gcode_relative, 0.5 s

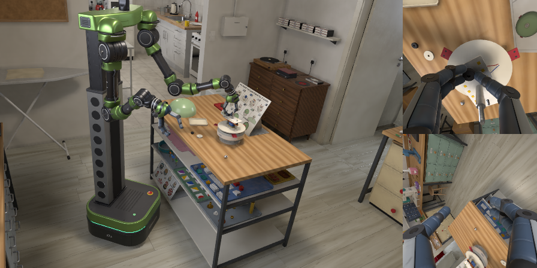R 505 -361 325, 62 -12 -78, -78 -1 -62, 72, tips 0 -45 145, 12 44 147, -12 44 147. L 669 291 186, -6 -2 -100, 95 31 -7, 14, tips 0 16 145, 12 -14 146, -12 -15 146. Base. Camera 1010 -1755 1093, -22 86 -47, 95 29 9

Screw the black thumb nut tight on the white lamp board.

T1 G91 G1 X0.0 Y0.0 Z0.0 A0.0 B0.0 C0.0 S72.7
T2 G91 G1 X-1.4 Y0.7 Z0.3 A0.3 B0.3 C38.2 S22.6
T2 M100 (thumb) 0.0 8.8 0.7
T2 M100 (index) 0.0 -8.3 1.2
T2 M100 (middle) 0.0 -9.1 1.2
